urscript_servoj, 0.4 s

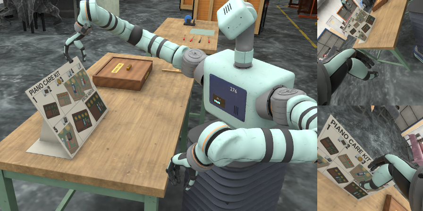R joints 86 86 -45 86 127 -135 111, 509 -447 317, -15 14 -98, 69 -69 -21, 45, tips 13 10 104, 17 68 105, 4 68 105. L joints 92 82 -75 94 -71 78 105, 506 253 201, 0 -1 -100, -19 98 0, 19, tips 13 -24 105, 18 -55 106, 4 -55 106. Torso joints 225. Base. Camera 912 714 725, -51 -73 -45, -83 55 4
servoj([1.5064, 1.5091, -0.7902, 1.5004, 2.2164, -2.3644, 1.9342]) # right
rq_move(112) # right
set_thumb([0.013, 0.010, 0.104]) # right
set_index([0.017, 0.068, 0.105]) # right
set_middle([0.004, 0.068, 0.105]) # right
servoj([1.5976, 1.4331, -1.3043, 1.6388, -1.2343, 1.3600, 1.8363]) # left
rq_move(196) # left
set_thumb([0.013, -0.024, 0.105]) # left
set_index([0.018, -0.055, 0.106]) # left
set_middle([0.004, -0.055, 0.106]) # left
set_torso([0.225])
set_base([0.000, 0.000, 0.0000])

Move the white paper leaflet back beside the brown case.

servoj([1.4880, 1.3992, -0.7428, 1.3140, 2.0200, -2.2955, 1.7605]) # right
set_thumb([0.013, 0.011, 0.104]) # right
servoj([1.5975, 1.4341, -1.3040, 1.6398, -1.2339, 1.3599, 1.8362]) # left
rq_move(197) # left
set_index([0.018, -0.055, 0.105]) # left
set_middle([0.003, -0.056, 0.106]) # left
set_base([0.000, 0.000, 0.0001])
